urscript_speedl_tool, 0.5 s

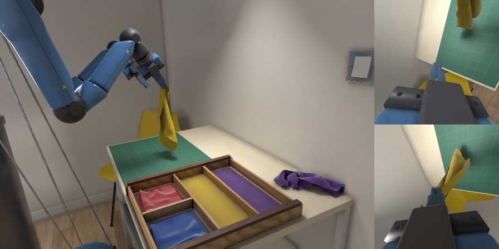R -107 156 1037, 42 82 40, -81 53 -24, 2. L -213 185 1254, 58 81 0, -75 53 -40, 0. Base. Camera 1286, -2 31 95, 100 7 0

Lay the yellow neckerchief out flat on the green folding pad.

speedl(in_tool([0.000, -0.004, -0.004, 0.00, 0.02, -0.49]), a=5) # right
rq_move(252) # right
speedl(in_tool([0.018, 0.049, 0.049, -0.19, 0.33, -0.12]), a=5) # left
rq_move(146) # left
set_base([0.000, 0.000, 0.000])
